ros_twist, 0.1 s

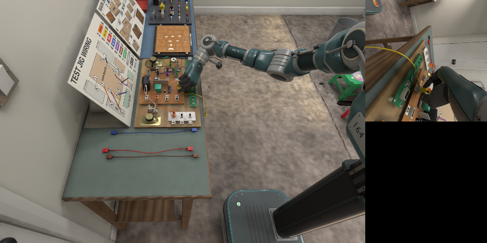R 461 -483 827, 71 5 -70, 0 100 8, 3, tips 14 34 124, 16 59 126, 7 45 63, -10 43 56, -22 42 51. Base. Camera 478 207 1550, -3 -57 -82, -100 3 1

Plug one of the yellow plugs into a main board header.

twist: {linear: {x: -0.006, y: -0.003, z: -0.007}, angular: {x: 0.04, y: 0.00, z: -0.06}}
gripper: {position: 0.000}
thumb: {thumb_x: 0.000, thumb_y: 0.000, thumb_z: 0.000}
index: {index_x: 0.000, index_y: 0.000, index_z: 0.000}
middle: {middle_x: 0.000, middle_y: 0.000, middle_z: 0.000}
ring: {ring_x: 0.000, ring_y: 0.000, ring_z: 0.000}
little: {little_x: 0.000, little_y: 0.000, little_z: 0.000}
cmd_vel: {linear: {x: 0.000, y: 0.000}, angular: {z: 0.00}}
